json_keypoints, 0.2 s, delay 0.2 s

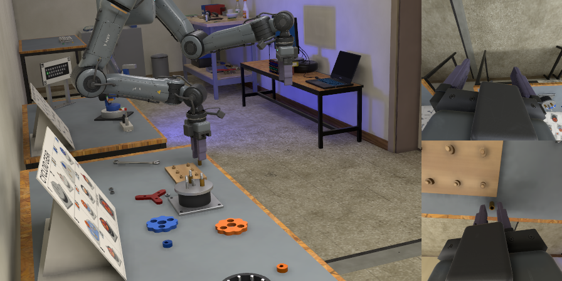R 203 -184 885, 0 0 -100, -49 87 0, 25. L 539 -4 1089, 0 0 -100, 0 -100 0, 94. Base. Camera 168 -2047 1488, 4 96 -28, 100 -6 -7
{"right": {"points": [203.4, -184.2, 1004.8, 213.8, -203.7, 884.8, 192.1, -164.8, 884.8]}, "left": {"points": [538.7, -4.3, 1208.7, 538.7, -61.3, 1088.7, 538.7, 52.7, 1088.7]}, "base": [0.0, 0.0, 0.000]}

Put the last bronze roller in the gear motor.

{"right": {"points": [202.4, -184.4, 990.0, 213.0, -204.0, 870.0, 191.3, -165.1, 870.0]}, "left": {"points": [539.0, -4.4, 1208.8, 539.0, -61.4, 1088.8, 539.0, 52.6, 1088.8]}, "base": [0.1, 0.1, 0.000]}
